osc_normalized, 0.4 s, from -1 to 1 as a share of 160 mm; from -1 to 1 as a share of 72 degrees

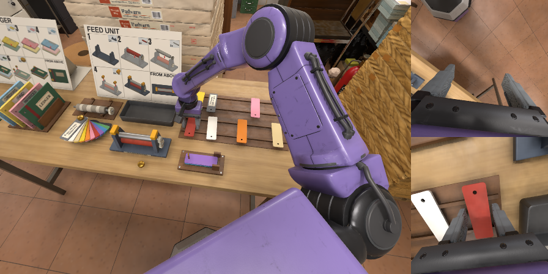R 557 -189 20, -1 0 -100, 58 82 0, 49. L 371 416 253, 0 0 -100, 0 100 0, 94. Base. Head -27 56. Camera 113 -32 618, 50 -25 -83, -45 -89 0

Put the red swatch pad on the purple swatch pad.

[0.000, 0.000, 0.000, 0.000, 0.000, 0.000, 0.04, 0.000, 0.000, 0.000, 0.000, 0.000, 0.000, -1.00, 0.000, 0.000, 0.000, 0.000, 0.000]
